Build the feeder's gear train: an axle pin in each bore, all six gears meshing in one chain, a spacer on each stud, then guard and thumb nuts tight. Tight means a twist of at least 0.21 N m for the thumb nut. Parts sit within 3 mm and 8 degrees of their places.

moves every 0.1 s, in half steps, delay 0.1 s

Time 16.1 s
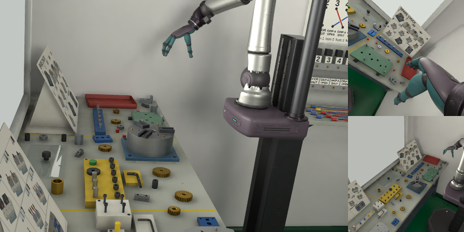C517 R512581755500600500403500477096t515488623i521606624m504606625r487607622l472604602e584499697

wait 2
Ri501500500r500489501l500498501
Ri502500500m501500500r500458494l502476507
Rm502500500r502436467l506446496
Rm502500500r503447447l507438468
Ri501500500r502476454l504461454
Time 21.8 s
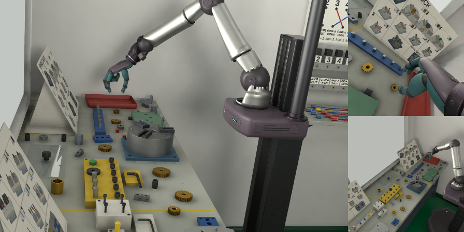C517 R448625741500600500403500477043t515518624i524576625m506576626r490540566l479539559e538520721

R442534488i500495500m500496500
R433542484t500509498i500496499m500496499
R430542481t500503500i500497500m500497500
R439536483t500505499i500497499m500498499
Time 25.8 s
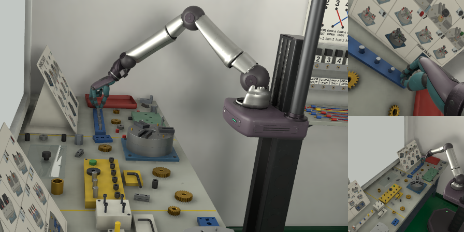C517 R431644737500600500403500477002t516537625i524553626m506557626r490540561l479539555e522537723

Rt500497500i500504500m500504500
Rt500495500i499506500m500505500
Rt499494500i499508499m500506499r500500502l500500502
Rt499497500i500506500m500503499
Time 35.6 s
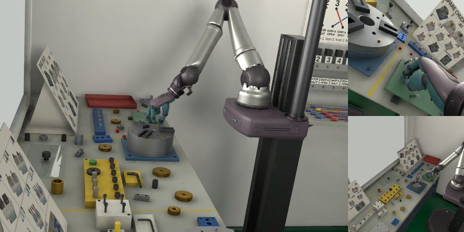C517 R497644690500600500403500477000t514542623i522547623m505558626r490543556l478542551e557526747

Rt501499499i501509501m501499498r500499503l501499503
Rt501490501i502511502m501505499r500498508l501498507
Rt501488502i502513503m501505500r500499505l500498505
R498498499t501488502i502517504m501504500l500499502
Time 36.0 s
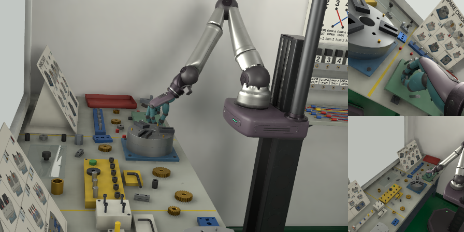C517 R496643690500600500403500477005t515537623i523553623m506562625r490541561l479540555e557525747

Rt500495501i500509502m501502501r500500502l500500502
Ri499503500m501500500
Rm500499500
Rr500500502l500500502
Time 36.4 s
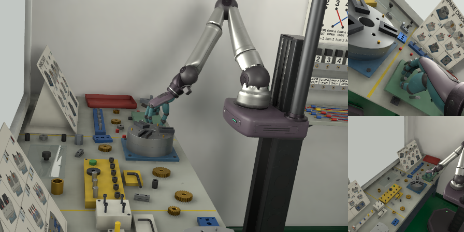C517 R496643690500600500403500477019t515530625i524564626m507564626r490541564l478540558e557525746

R502496501i500499500
R502488501
R500480500
R501470498e522468474
R501468498e525464469
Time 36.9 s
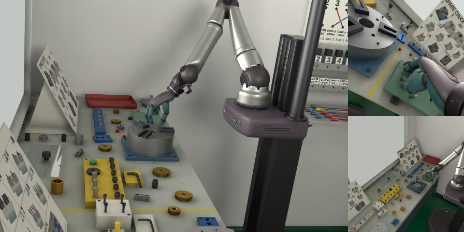C517 R496641690500600500403500477018t515530625i524563625m506563625r490541566l478540560e559522744

R503474500
hold
hold
hold
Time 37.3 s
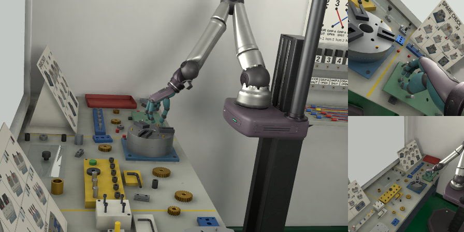C517 R496638690500600500403500477018t515530625i524563625m506563625r490541566l478540560e561519741

hold
R499490502i500501500
R495478503t500499500m500501500
R484470510
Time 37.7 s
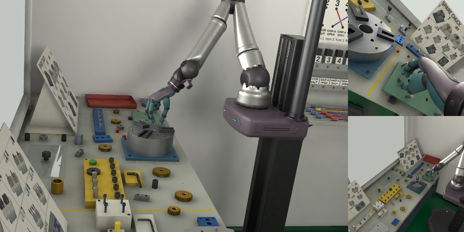C517 R496637690500600500403500477018t515530625i524563625m506563625r490541566l478540560e562518740

R470466517i500501500
R450472529m500501500
R431478536
R415488546
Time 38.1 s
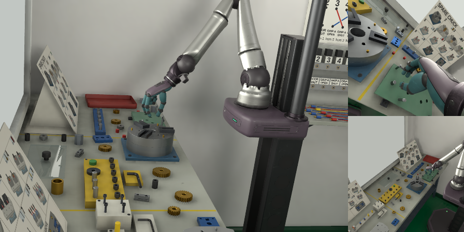C517 R491632693500600500403500477020t515529625i524564625m506564625r490541566l478540560e564512732

R403494552
R395498558
R391500560
R389502562
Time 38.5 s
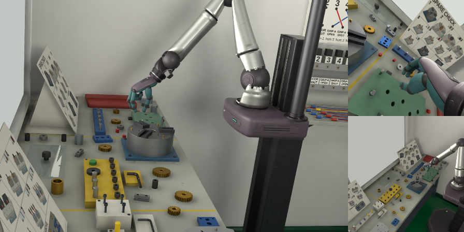C517 R473632703500600500403500477021t515529625i524565625m507565625r490541566l478540560e552510717

R391502563
R391502563
R392502564
R392502561
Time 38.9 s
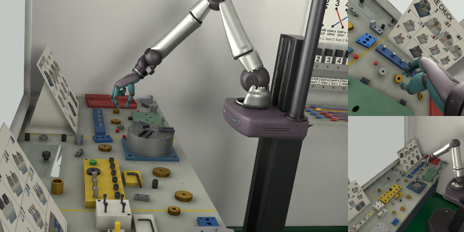C517 R454633713500600500403500477021t515529625i524565625m507565625r490541566l478540560e539516712

R396504560t500501500i500499500m500499500
R404516553
R418530546e434564505
R441542534
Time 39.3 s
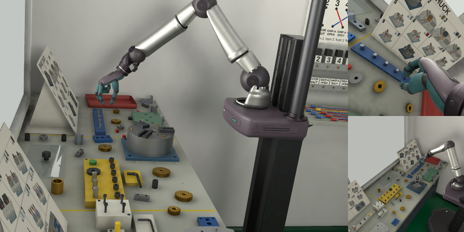C517 R438635722501600500403501477019t515530625i524564625m506564625r490541566l478540560e528526712

R461548522
R481546510
R493540505
hold
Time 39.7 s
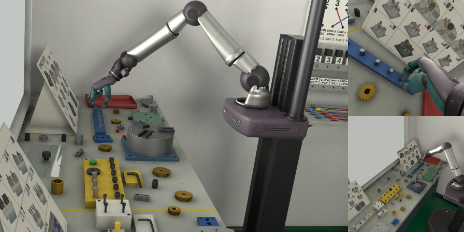C517 R433642725500600500403500477019t515530625i524564625m506564625r490541566l478540560e523531713

R502512501
hold
hold
hold
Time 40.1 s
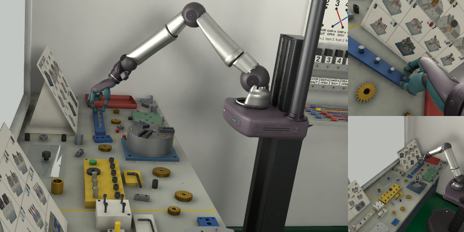C517 R433644725500600500403500477019t515530625i524564625m506564625r490541566l478540560e522533715

Rt500504500i500496500m500496500
Rt500506498i500498499m500498499l501500499
Rt500504500i500496500m500496500l501499500
Rt500505498i499498499m500498499
Rt500499500i500499500m500499500
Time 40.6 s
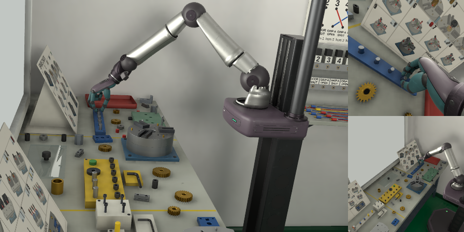C517 R433644725500600500403500477011t515535624i524560625m506561625r490541566l479539559e522533715

Rt500504499i500499499m500498499l500500499
Rt500507498i500497499m500496499r500500497l500500498
Rt501513496i499494498m499494497l500500497
Rt501508497i499496499m499495498
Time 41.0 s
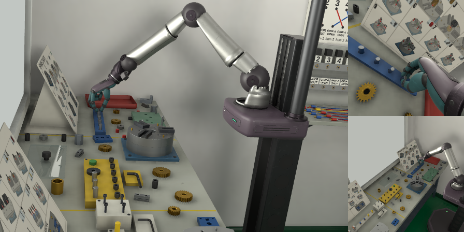C517 R433644725500600500403500477005t516538623i524558624m507559625r490541564l479539558e522533715

Rr500500497l501500497
Rt500506498
Rr500500497l501501498
Rr499500497l500500498
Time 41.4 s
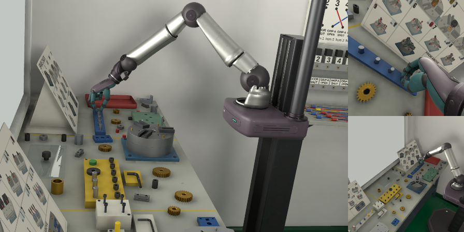C517 R433644725500600500403500477003t516539623i523558624m506558624r491540561l480539555e522533715

hold
Rr500501497l500500498
R503496500
R503492500
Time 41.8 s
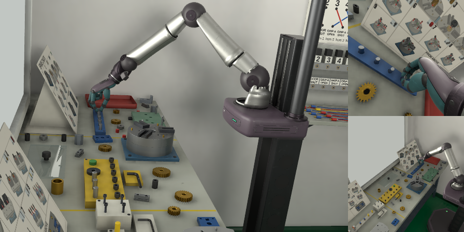C517 R433644725500600500403500477003t516539623i523558624m506558624r490541558l479539553e522533715

R503488500t499506498r499501498l500501499
R503486500
R503484500
R503484500
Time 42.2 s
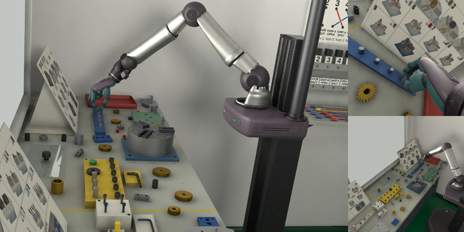C517 R433642725500600500403500477004t516539623i523558624m506558624r490542556l479540552e523532715

R502478501i499496499r500502499l500501499
R502474501
R507464498
R516456493t499507498l500501500
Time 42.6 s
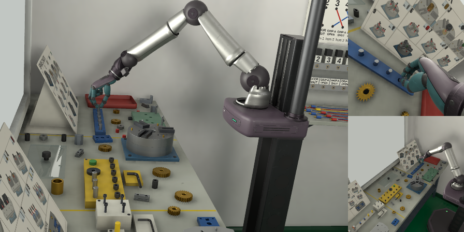C517 R433639725500600500403500477003t516539623i523557624m506558624r490543556l478541551e523531714

R533446486
R553442476
R572448466
R588464459
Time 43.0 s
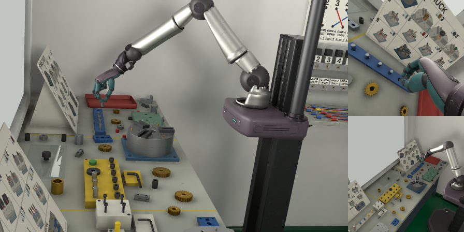C517 R439631722500600500403500477003t515539623i523557624m506558624r490544555l478542551e528525711

R601480453t499509497i500495498m500495498
R608492451
R612496452e571452496
R613500451i499496499m500494498e571458499
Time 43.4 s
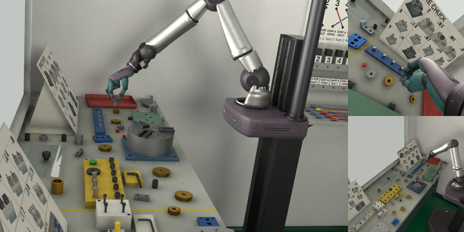C517 R456628714499600500403500478002t515540623i524556624m506558624r490544555l478542551e543513710

R613500451
R613500451
R609502453
R601508456
